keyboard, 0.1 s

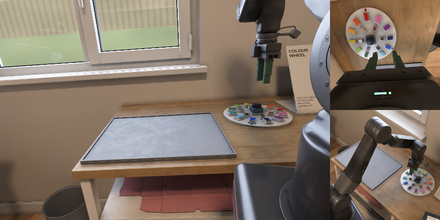R 343 143 693, 0 100 0, -2 0 -100, 43. Base. Camera 312, -2 32 95, 100 7 0

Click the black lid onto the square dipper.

esc
